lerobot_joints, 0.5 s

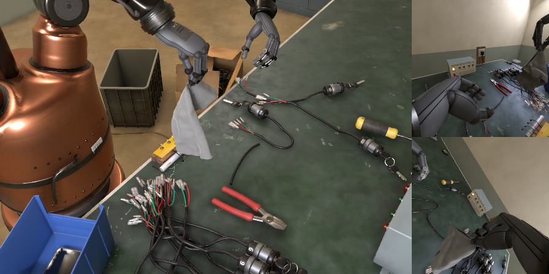R joints -80 57 -66 93 40 32 -11, 498 120 294, 2 -1 -100, 97 25 2, 0, tips 12 34 106, 18 43 106, 3 40 107, -11 38 102. L joints 72 45 51 85 11 54 -38, 479 350 204, -14 -75 -65, -98 18 0, 26, tips 13 -20 104, 17 -58 105, 3 -58 105, -11 -59 102. Torso joints 79. Camera 933 -371 755, -47 55 -69, 79 61 -5
{"right_j1.pos": -79.8, "right_j2.pos": 56.6, "right_j3.pos": -66.1, "right_j4.pos": 93.3, "right_j5.pos": 40.4, "right_j6.pos": 32.1, "right_j7.pos": -11.0, "right_grip.pos": 0, "right_thumb_x.pos": 12.2, "right_thumb_y.pos": 33.9, "right_thumb_z.pos": 105.5, "right_index_x.pos": 18.2, "right_index_y.pos": 43.4, "right_index_z.pos": 105.9, "right_middle_x.pos": 2.8, "right_middle_y.pos": 40.2, "right_middle_z.pos": 106.7, "right_ring_x.pos": -10.8, "right_ring_y.pos": 38.3, "right_ring_z.pos": 102.5, "left_j1.pos": 72.2, "left_j2.pos": 45.1, "left_j3.pos": 51.2, "left_j4.pos": 84.6, "left_j5.pos": 10.8, "left_j6.pos": 54.0, "left_j7.pos": -38.0, "left_grip.pos": 32, "left_thumb_x.pos": 12.8, "left_thumb_y.pos": -19.9, "left_thumb_z.pos": 104.0, "left_index_x.pos": 17.4, "left_index_y.pos": -58.2, "left_index_z.pos": 105.2, "left_middle_x.pos": 3.3, "left_middle_y.pos": -58.1, "left_middle_z.pos": 104.6, "left_ring_x.pos": -10.9, "left_ring_y.pos": -59.0, "left_ring_z.pos": 102.4, "t1.pos": 79.2}

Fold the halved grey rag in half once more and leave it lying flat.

{"right_j1.pos": -79.8, "right_j2.pos": 56.6, "right_j3.pos": -66.1, "right_j4.pos": 93.3, "right_j5.pos": 40.4, "right_j6.pos": 32.1, "right_j7.pos": -11.1, "right_grip.pos": 0, "right_thumb_x.pos": 14.7, "right_thumb_y.pos": 55.5, "right_thumb_z.pos": 96.9, "right_index_x.pos": 16.6, "right_index_y.pos": 31.8, "right_index_z.pos": 101.4, "right_middle_x.pos": 4.0, "right_middle_y.pos": 32.9, "right_middle_z.pos": 102.8, "right_ring_x.pos": -10.8, "right_ring_y.pos": 38.5, "right_ring_z.pos": 102.4, "left_j1.pos": 72.2, "left_j2.pos": 45.1, "left_j3.pos": 51.2, "left_j4.pos": 84.7, "left_j5.pos": 10.9, "left_j6.pos": 54.0, "left_j7.pos": -38.0, "left_grip.pos": 32, "left_thumb_x.pos": 12.9, "left_thumb_y.pos": -19.6, "left_thumb_z.pos": 104.0, "left_index_x.pos": 17.4, "left_index_y.pos": -58.3, "left_index_z.pos": 105.2, "left_middle_x.pos": 3.3, "left_middle_y.pos": -58.1, "left_middle_z.pos": 104.6, "left_ring_x.pos": -10.9, "left_ring_y.pos": -59.5, "left_ring_z.pos": 102.3, "t1.pos": 79.2}
